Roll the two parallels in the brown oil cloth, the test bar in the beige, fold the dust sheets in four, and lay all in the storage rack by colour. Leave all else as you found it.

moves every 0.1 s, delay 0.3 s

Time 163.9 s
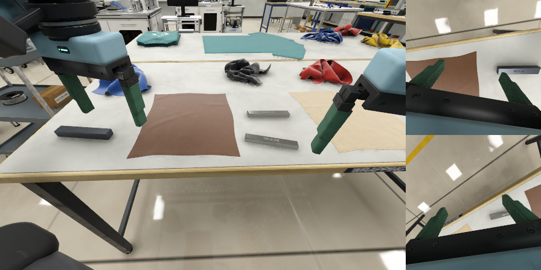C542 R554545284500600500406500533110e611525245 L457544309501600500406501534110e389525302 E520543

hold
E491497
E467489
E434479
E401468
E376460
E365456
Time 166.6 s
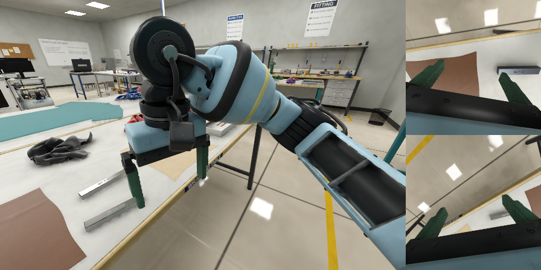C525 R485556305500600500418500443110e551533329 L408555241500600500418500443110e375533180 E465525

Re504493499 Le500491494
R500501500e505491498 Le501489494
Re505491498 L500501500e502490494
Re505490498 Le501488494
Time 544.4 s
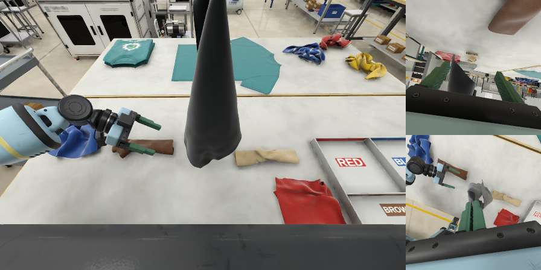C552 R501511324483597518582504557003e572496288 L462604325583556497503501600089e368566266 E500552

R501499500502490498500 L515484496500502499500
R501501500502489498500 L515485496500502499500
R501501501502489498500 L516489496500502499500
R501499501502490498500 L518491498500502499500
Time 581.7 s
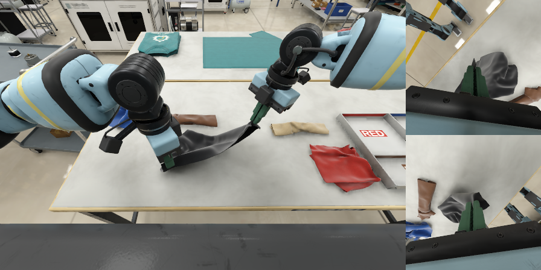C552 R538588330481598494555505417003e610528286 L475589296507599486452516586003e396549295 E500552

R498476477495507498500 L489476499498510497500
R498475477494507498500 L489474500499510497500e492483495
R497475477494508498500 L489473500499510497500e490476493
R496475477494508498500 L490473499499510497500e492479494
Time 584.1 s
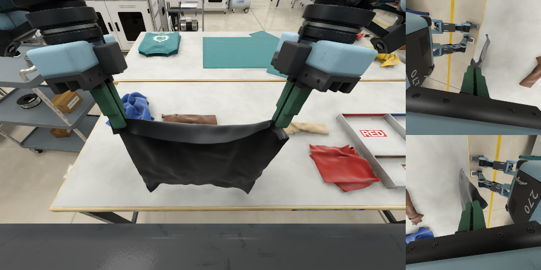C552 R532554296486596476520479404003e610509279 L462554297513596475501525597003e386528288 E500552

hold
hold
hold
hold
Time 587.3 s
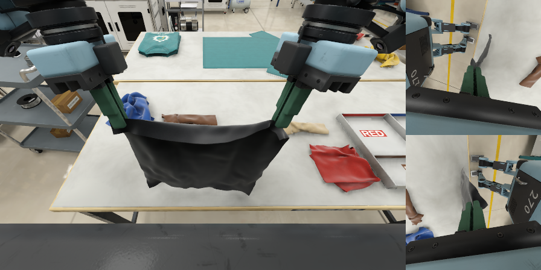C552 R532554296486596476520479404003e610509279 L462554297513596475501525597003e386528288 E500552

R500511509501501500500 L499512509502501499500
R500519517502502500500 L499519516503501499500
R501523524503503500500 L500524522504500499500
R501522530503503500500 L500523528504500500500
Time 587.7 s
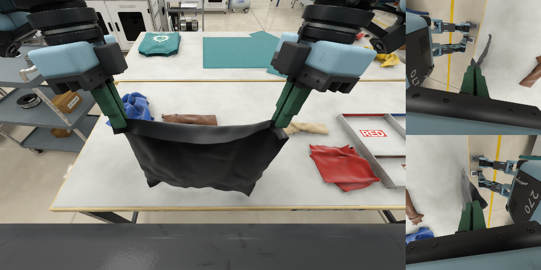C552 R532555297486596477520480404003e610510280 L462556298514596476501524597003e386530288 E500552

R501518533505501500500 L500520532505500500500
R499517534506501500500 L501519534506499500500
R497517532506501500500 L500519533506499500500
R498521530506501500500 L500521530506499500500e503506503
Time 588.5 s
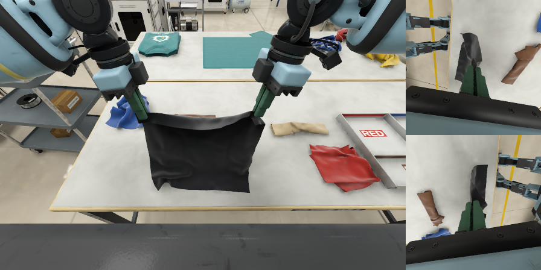C552 R532573322485598490515492401003e605518287 L462574322515598489500511599003e389538291 E500552

R501527528506501500500 L499527525506499500500
R501527526506501500500 L499528525506499500500
R500527525506501500500 L500528525506500500500
R499526524506500500500 L501528526505500500500e507510503
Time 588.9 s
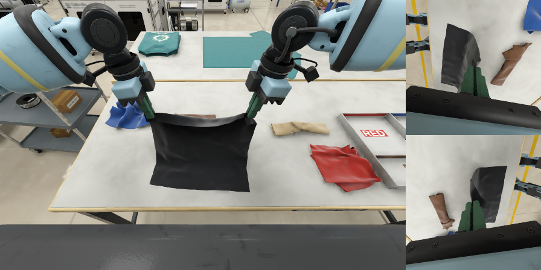C552 R532585333486599499514501401003e602523290 L461585333514599499499501600003e390544292 E500552

R499525522505500500500 L501527525505499500500e509509504
R499520517504501500500 L500521520504499500500
R499514511503501500500 L499515512503499500500
R499505506 L499506506
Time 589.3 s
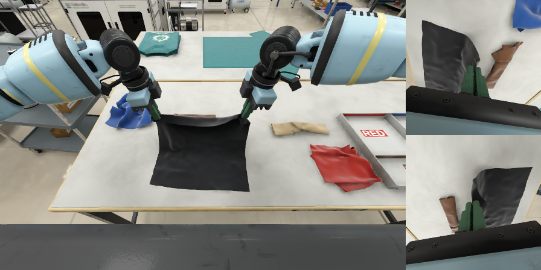C552 R532597344486599507513509401003e599529293 L461598345514599506498494600003e393549294 E500552

hold
R500500500
hold
hold
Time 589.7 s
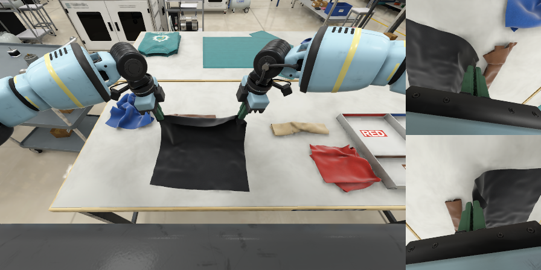C552 R532602349486598510512512402003e598531295 L461603349514598510497490599003e394551294 E500552

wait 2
R500500494498500500500 L501501495498501500500
R500500487496500500500 L501502489496502500500
R499500478493500500500 L500505483493502500500
R498500471491500500500 L499508479492502500500
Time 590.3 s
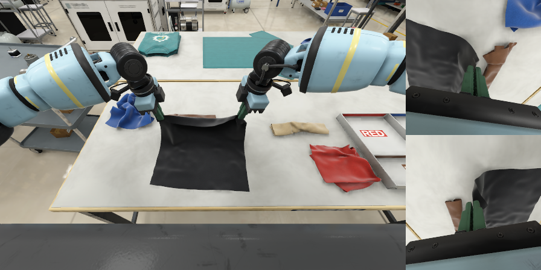C552 R532602348486599509512511401003e598531294 L461604349514599509498491600003e394551294 E500552

R499502469492501499500 L498510477492502500500
R499504469494501499500 L498510477494502500500
R499508468494500500500 L498509477495502500500
R499512469494500500500 L499509477495503500500
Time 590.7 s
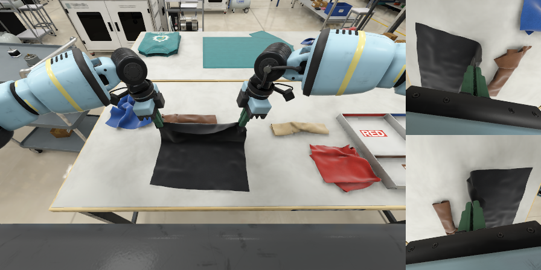C552 R531602336486599499512500401003e600531293 L461607340514599498501502600003e393553293 E500552

R498516470494501500500 L499510479494502500500e494502496
R498518472494501500500e503505499 L499511480494502500500
R498518475494500500500 L498513482495502499500
R498519477494500500500 L498516483495503499500
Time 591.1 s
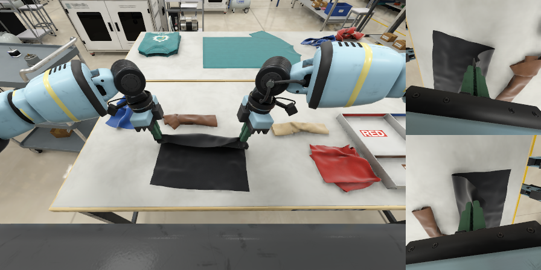C552 R531607323486599491511492401003e603533292 L460611330514598490504510599003e390555291 E500552

R498523478494500500500 L499519483494503500500
R498525481494500500500 L500521483494502500500
R498526484495500500500 L500521486495502500500
R498524487496500500500 L499520489496502500500
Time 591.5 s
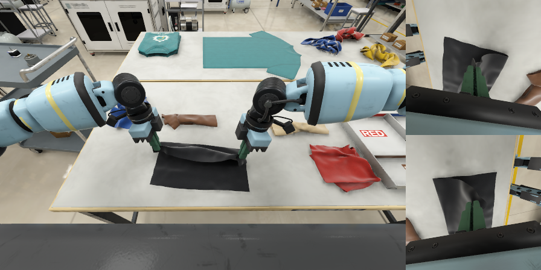C552 R530616312486597482511483402003e604537292 L460618323514597481508517598003e388559289 E500552

R498522491497500500500 L499518493
R499520494 L499517496
R500514497 L499513497
R500509499 L499509498
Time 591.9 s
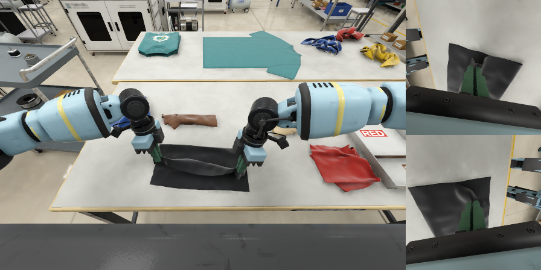C552 R529627307486596476511477403003e602543293 L459626317514596476511523597003e389563288 E500552

R500504500
hold
hold
hold
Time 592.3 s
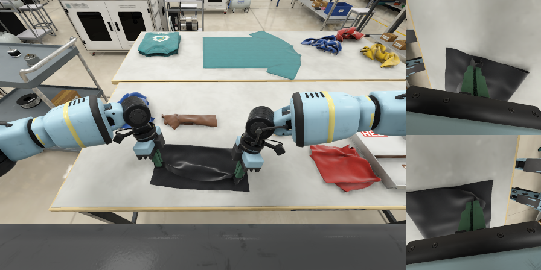C552 R529631306486596476511477403003e601546294 L459630317514596476511523597003e388565287 E500552

hold
R500501500502501499500 L500501499501500500500
R500502500505501498500 L500503497504500501500
R500503499508500497500 L499504496507500503500
R501503498510501497500 L499505495510499504500
R501503498511501497500e496490502 L498505494511499504500
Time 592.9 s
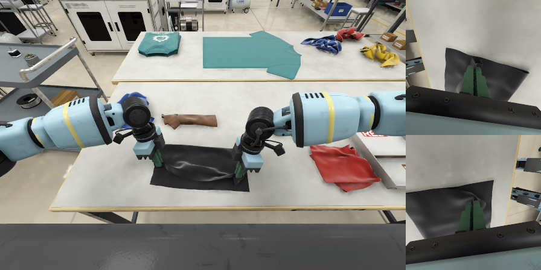C552 R529631306487597478509479403003e601545294 L459631316514596477510522597003e388565287 E500552

R500504497511501496500e496496502 L498506493510499504500
R497504497509500497500e504523497 L498505496508499503500
R500503499506500498500e514546489 L499503497506499502500
R504502501503501499500e512536489
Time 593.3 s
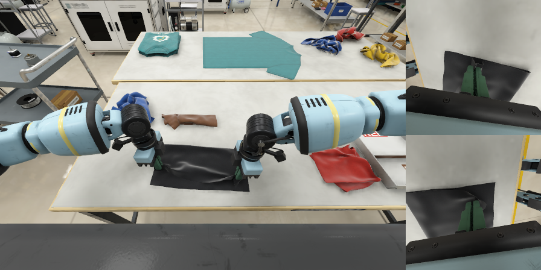C552 R529633305492599493508493401003e600543294 L458633314508599492509508599003e385565285 E500552

hold
hold
hold
hold
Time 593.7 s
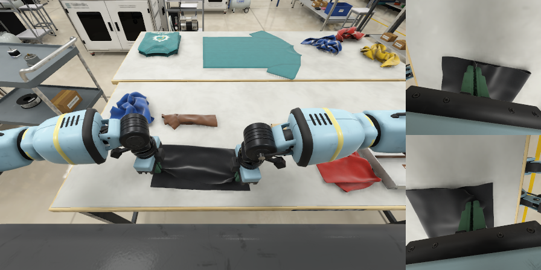C552 R529634305494600500507501400003e604555291 L458634313506600499507501600003e384565285 E500552

hold
hold
R500501500 L500501500
L500502500
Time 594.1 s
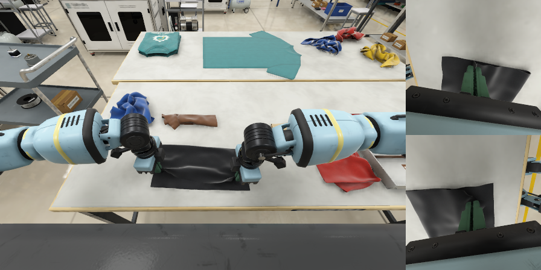C552 R529634305494600500507501400003e604555291 L458634313506600499507501600003e385565285 E500552

R500501500
R500501500 L500501500
L500501500
R500501499500500499506 L500501499500500500507
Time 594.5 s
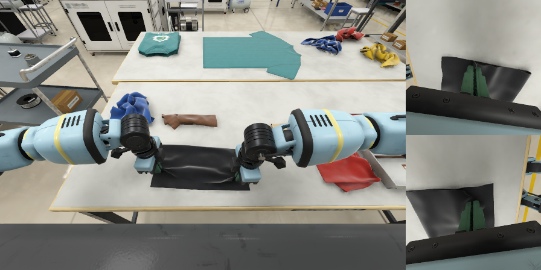C552 R529634305494600500507501400003e604556291 L458634313506600499507501600003e385566285 E500552

R500499499 L500501498
R500499499500500500507 L499501497500500500507
R500500498 L499500496
R500501498500500500504 L500500495500500500506
R500501498 L500500496
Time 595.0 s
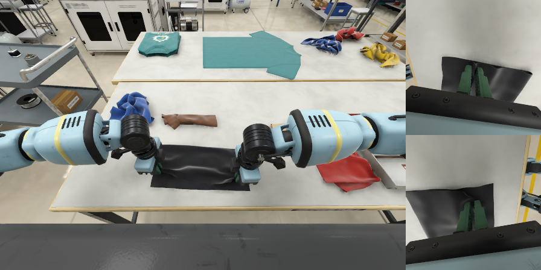C552 R529634304495600500507501400009e604556291 L458635312506600499507501600016e385566284 E500552

R500501498500500500503 L499500496500500500507
R500501498 L499500496
R500501499 L500499497
L500498499
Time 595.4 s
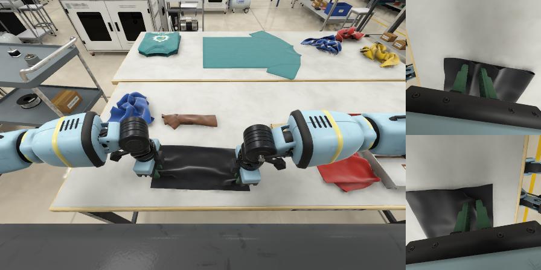C552 R529634304495600500507501400016e604556291 L458635311506600499508501600028e384566284 E500552

R500501500 L500498500
hold
hold
hold
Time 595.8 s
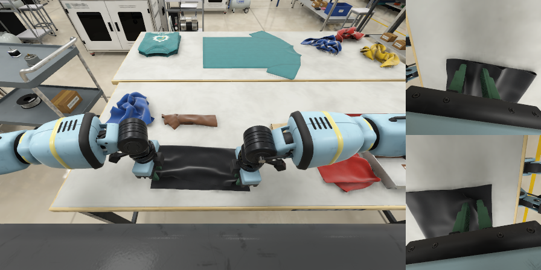C552 R529635303495600500507501400016e604556291 L458634310506600499507501600029e383566283 E500552

hold
R500492500500498500500 L501491500
R501482500500495500500 L501483500
R501475501500492500500 L500478499501498500500
R500475502500489500505 L500479497500496500500
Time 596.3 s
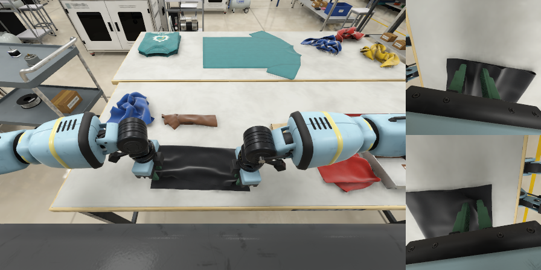C552 R529634303495600500508501400016e604556291 L458633309506600499507501600029e383565283 E500552

R497483504500487500500 L503486497501490500500
R495491507499486500500 L505494496501484500500
R494496511499486500500 L508498495501482499500
R493496513499485501500 L511498494502482499500
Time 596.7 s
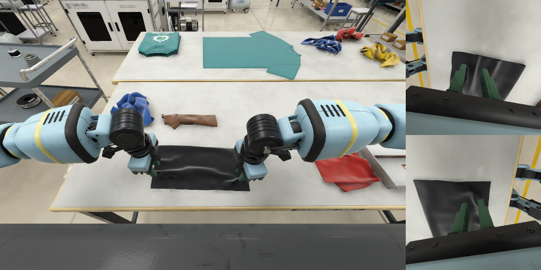C552 R529624304495600500523501403021e605550291 L458624309506600500500500600029e382562284 E500552

R491497514499485501500e489495507 L513498492502482500500
R490497516500486500503 L515498492502482500500
R488498517500486500500 L516499493502482499500e512503508
R487498517499485500500 L517499493502483499500
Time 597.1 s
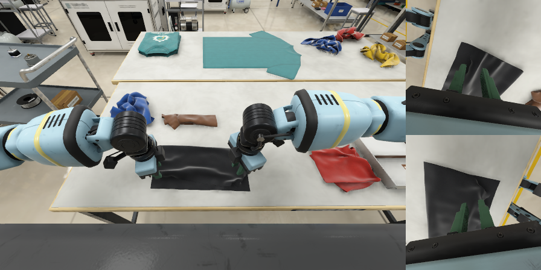C552 R526622309494600497544500410021e602549293 L463623306506600505473497596029e385564285 E500552

R487498518499485500500 L518499493501483499500
R487499519499486500504 L519499494501482499500
R487499518500486500500 L517499495502482499500
R487500515500485500500 L516499496502482499504
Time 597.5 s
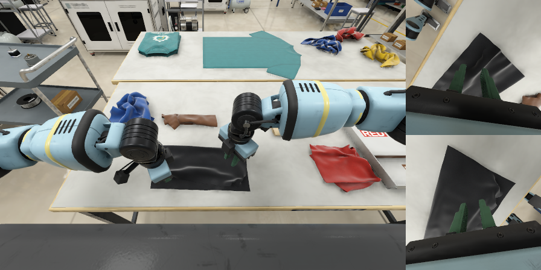C552 R521621317496600494563499422024e594548297 L470623303505599509448495585029e391566289 E500552

R486500513499485501500 L515500497501482499500
R485501512499485501500 L515502498501482499500
R485502512499485501500 L514503498501482498500
R484504511498484501503 L514504498501482498500
